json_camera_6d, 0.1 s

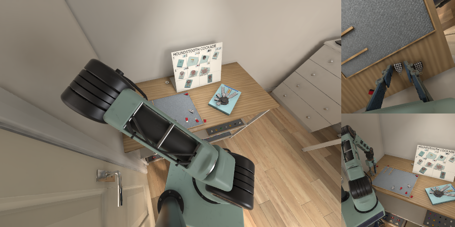R -248 67 783, 0 52 86, 7 86 -51, 40. Base. Camera 730, 0 -52 -86
{"arm": {"position": [-0.248, 0.067, 0.783], "rotation": [0.998, -0.056, 0.036, 0.067, 0.855, -0.514], "gripper": 0.040}, "base": [0.000, 0.000, 0.000]}

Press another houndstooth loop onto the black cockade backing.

{"arm": {"position": [-0.247, 0.067, 0.782], "rotation": [0.998, -0.056, 0.036, 0.067, 0.855, -0.514], "gripper": 0.000}, "base": [0.000, 0.000, 0.000]}
